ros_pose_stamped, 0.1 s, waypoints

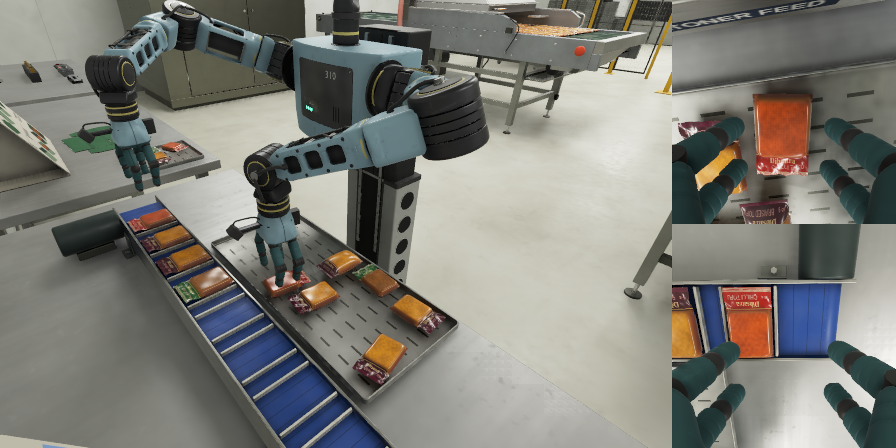R 526 -152 1013, 0 0 -100, 1 -100 0, 63, tips 19 -40 131, 19 40 131, -19 40 131, -19 -39 131. L 391 195 898, 0 0 -100, -15 -99 0, 58, tips 19 37 131, 19 -37 131, -19 -37 131, -19 37 131. Base. Camera 695 732 1388, -54 -65 -54, -77 64 1
right_pose: {position: {x: 0.5255, y: -0.1524, z: 1.0129}, orientation: {x: -1.000, y: -0.004, z: 0.000, w: 0.000}}
right_gripper: {position: 0.0635}
right_thumb: {thumb_x: 0.0186, thumb_y: -0.0397, thumb_z: 0.1309}
right_index: {index_x: 0.0186, index_y: 0.0399, index_z: 0.1311}
right_middle: {middle_x: -0.0186, middle_y: 0.0400, middle_z: 0.1311}
right_ring: {ring_x: -0.0186, ring_y: -0.0395, ring_z: 0.1312}
left_pose: {position: {x: 0.3907, y: 0.1945, z: 0.8978}, orientation: {x: -0.997, y: 0.073, z: 0.002, w: 0.002}}
left_gripper: {position: 0.0578}
left_thumb: {thumb_x: 0.0186, thumb_y: 0.0372, thumb_z: 0.1307}
left_index: {index_x: 0.0186, index_y: -0.0369, index_z: 0.1309}
left_middle: {middle_x: -0.0186, middle_y: -0.0369, middle_z: 0.1310}
left_ring: {ring_x: -0.0186, ring_y: 0.0369, ring_z: 0.1309}
base: {forward: 0.0000, left: 0.0000, turn_left: 0.000}

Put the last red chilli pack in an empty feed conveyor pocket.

right_pose: {position: {x: 0.5260, y: -0.1525, z: 1.0125}, orientation: {x: -1.000, y: -0.008, z: 0.002, w: 0.000}}
right_gripper: {position: 0.0647}
right_thumb: {thumb_x: 0.0186, thumb_y: -0.0402, thumb_z: 0.1309}
right_index: {index_x: 0.0186, index_y: 0.0408, index_z: 0.1311}
right_middle: {middle_x: -0.0186, middle_y: 0.0408, middle_z: 0.1311}
right_ring: {ring_x: -0.0186, ring_y: -0.0405, ring_z: 0.1311}
left_pose: {position: {x: 0.3924, y: 0.1944, z: 0.8812}, orientation: {x: -0.997, y: 0.073, z: 0.002, w: 0.002}}
left_gripper: {position: 0.0574}
left_thumb: {thumb_x: 0.0186, thumb_y: 0.0374, thumb_z: 0.1307}
left_index: {index_x: 0.0186, index_y: -0.0370, index_z: 0.1309}
left_middle: {middle_x: -0.0186, middle_y: -0.0367, middle_z: 0.1311}
left_ring: {ring_x: -0.0186, ring_y: 0.0366, ring_z: 0.1310}
base: {forward: 0.0001, left: 0.0000, turn_left: 0.000}
